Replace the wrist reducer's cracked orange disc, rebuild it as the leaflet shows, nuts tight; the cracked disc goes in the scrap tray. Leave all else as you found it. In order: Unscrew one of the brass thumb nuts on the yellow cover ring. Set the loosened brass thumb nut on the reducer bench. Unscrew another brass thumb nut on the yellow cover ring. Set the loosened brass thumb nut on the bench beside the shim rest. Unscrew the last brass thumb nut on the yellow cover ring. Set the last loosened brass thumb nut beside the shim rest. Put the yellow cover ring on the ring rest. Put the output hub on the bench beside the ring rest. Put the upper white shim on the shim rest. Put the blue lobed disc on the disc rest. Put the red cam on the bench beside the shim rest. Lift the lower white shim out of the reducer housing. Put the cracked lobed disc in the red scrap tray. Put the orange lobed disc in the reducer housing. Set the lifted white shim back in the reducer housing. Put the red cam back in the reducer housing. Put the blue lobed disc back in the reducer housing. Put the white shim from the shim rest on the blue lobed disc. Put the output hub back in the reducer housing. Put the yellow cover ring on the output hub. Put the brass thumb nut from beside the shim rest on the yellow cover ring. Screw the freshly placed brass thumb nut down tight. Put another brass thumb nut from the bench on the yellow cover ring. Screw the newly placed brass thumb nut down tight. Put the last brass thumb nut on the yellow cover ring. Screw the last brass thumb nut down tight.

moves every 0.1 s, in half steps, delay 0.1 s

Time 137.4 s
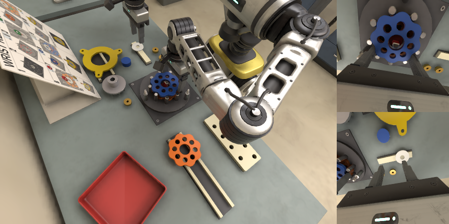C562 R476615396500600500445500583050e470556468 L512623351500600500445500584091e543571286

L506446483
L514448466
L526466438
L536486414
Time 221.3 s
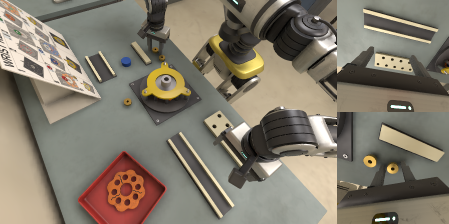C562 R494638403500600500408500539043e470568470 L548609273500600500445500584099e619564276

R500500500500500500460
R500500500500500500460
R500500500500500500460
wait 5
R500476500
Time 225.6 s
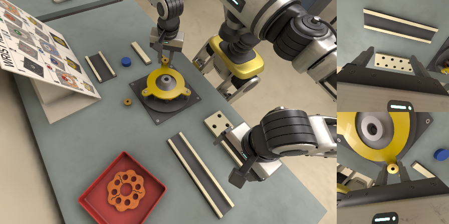C562 R504620370500600500406500533029e467556431 L548609273500600500445500584099e619564276

R500502500500610500500
R500502500498610500500
R500502500500608500500
R500502500500608500500
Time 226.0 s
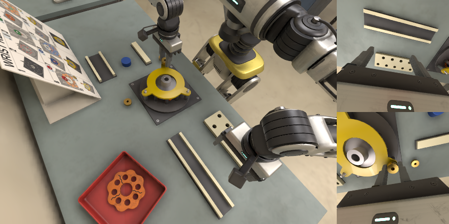C562 R504620370500600500461500592029e467555431 L548609273500600500445500584099e619564276

R500502500500610500500e502488498
R500502500500610500500
R500502500500610500500
R500502500500610500500
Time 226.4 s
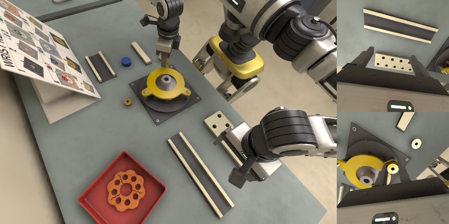C562 R504620370500600500542500591029e467553431 L548609273500600500445500584099e619564276

R500502500500608500500
R500502500500608500500
R500502500500610500500
R500502500500610500500e502486498
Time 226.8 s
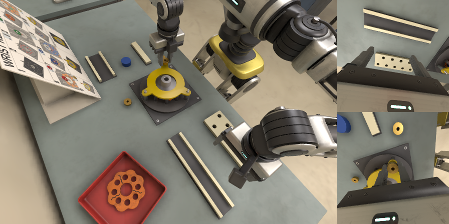C562 R504620370500600500596500529029e467552430 L548609273500600500445500584099e619564276

R500502500500608500500
R500502500500608500500
R500500500500608500500
R500500500500610500500
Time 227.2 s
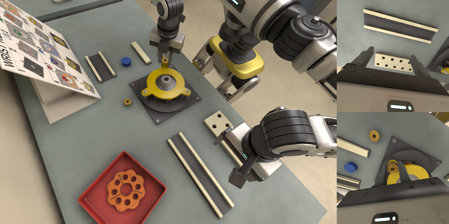C562 R504620370500600500586500449029e468550430 L548609273500600500445500584099e619564276

R500500500500610500500
R500500500500608500500e502488498
R500500500500608500500
R500500500500608500500
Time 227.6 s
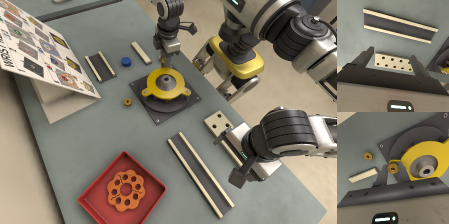C562 R504620370500600500520500402029e468548430 L548609273500600500445500584099e619564276

R500500500500608500500e505486497
R500500500500598500500
R500500500500574500511
R500500500500512500500
